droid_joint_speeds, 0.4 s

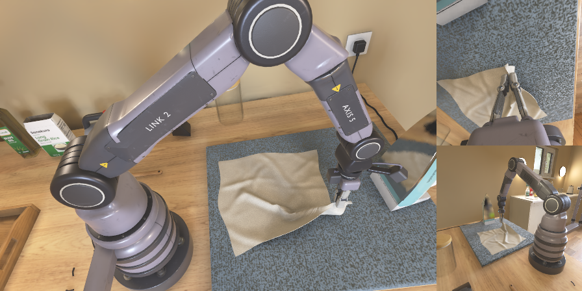R joints -3 53 99 0 28 8, 467 23 101, 1 0 -100, -9 -100 0, 2. Camera 249 -287 651, -6 70 -71, 99 -6 -15

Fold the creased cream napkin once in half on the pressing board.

[-0.39, -0.03, -0.13, 0.00, 0.16, 0.23, 1.00]
